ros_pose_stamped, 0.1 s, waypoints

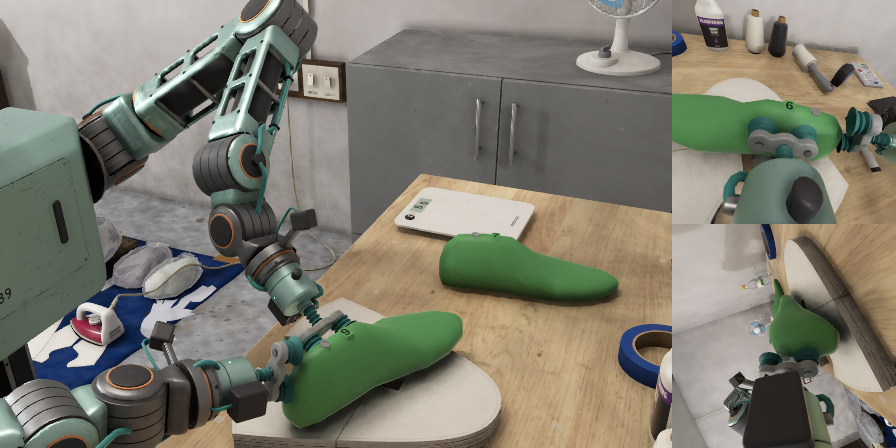R 581 -44 113, 45 86 -21, -10 -19 -98, 40. L 592 27 104, 81 -31 -49, -36 -93 0, 0. Camera 944 -610 637, -42 78 -46, 89 45 -4
right_pose: {position: {x: 0.5806, y: -0.0440, z: 0.1128}, orientation: {x: -0.756, y: 0.188, z: -0.150, w: 0.610}}
right_gripper: {position: 0.0400}
left_pose: {position: {x: 0.5921, y: 0.0266, z: 0.1040}, orientation: {x: 0.848, y: -0.160, z: 0.497, w: 0.092}}
left_gripper: {position: 0.0000}

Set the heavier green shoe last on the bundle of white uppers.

right_pose: {position: {x: 0.5813, y: -0.0450, z: 0.1003}, orientation: {x: -0.755, y: 0.188, z: -0.150, w: 0.610}}
left_pose: {position: {x: 0.5907, y: 0.0258, z: 0.0972}, orientation: {x: 0.845, y: -0.168, z: 0.497, w: 0.101}}
